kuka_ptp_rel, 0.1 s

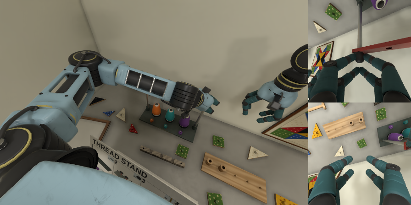R joints 90 38 -78 90 90 -102 -24, 513 -167 276, 0 0 -100, 25 97 0, 30, tips 19 -23 131, 19 23 131, -19 23 131, -19 -22 131. L joints 86 36 -94 120 -144 61 161, 517 -12 248, 69 -39 -62, 49 87 0, 11, tips 18 14 130, 19 -14 129, -19 -5 130, -19 5 130. Torso joints 739. Base. Head 28 50. Camera 122 36 635, 56 30 -77, 47 -88 0

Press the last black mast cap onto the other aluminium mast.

R: PTP_REL {A1 0.00, A2 0.02, A3 0.01, A4 0.06, A5 0.01, A6 0.00, A7 0.03}
L: GRIP(6.7)
L: SET_thumb({thumb_x 0.0, thumb_y 7.0, thumb_z 2.0})
L: SET_index({index_x 0.0, index_y -11.1, index_z 4.0})
L: SET_middle({middle_x 0.0, middle_y -11.1, middle_z 5.0})
L: SET_ring({ring_x 0.0, ring_y 11.1, ring_z 5.0})
